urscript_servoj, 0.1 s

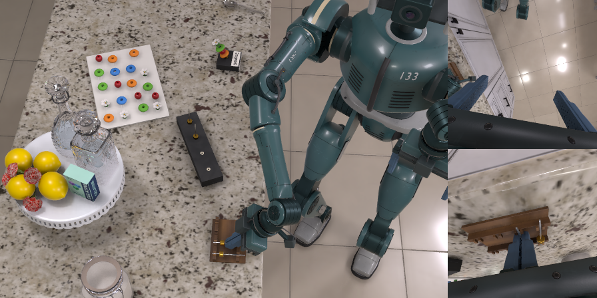R joints 101 0 -125 54 -93 82 -66, 630 -127 24, 28 -50 -82, 87 50 0, 2. L joints 135 35 -98 77 -57 115 -133, 434 207 353, 0 0 -100, 0 100 0, 110. Torso joints 377. Base. Camera 1266 259 1526, -48 -31 -83, -55 84 0
servoj([1.7627, 0.0014, -2.1746, 0.9422, -1.6267, 1.4364, -1.1589]) # right
rq_move(251) # right
servoj([2.3549, 0.6108, -1.7096, 1.3446, -0.9909, 2.0097, -2.3204]) # left
rq_move(0) # left
set_torso([0.377])
set_base([0.000, 0.000, 0.0000])

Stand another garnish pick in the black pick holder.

servoj([1.7920, 0.0078, -2.1621, 0.9505, -1.6155, 1.4580, -1.1733]) # right
rq_move(255) # right
set_base([0.000, 0.000, -0.0002])
